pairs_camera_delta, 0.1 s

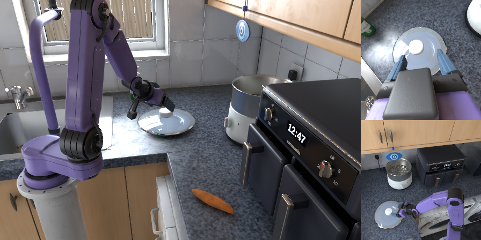R -70 -56 1051, 35 28 89, 88 23 -42, 80. Camera 566, 0 -88 -47

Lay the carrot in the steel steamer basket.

position x=+25 y=+8 z=-38 rotation rx=-6.0 ry=-1.5 rz=+2.9 grip=-6
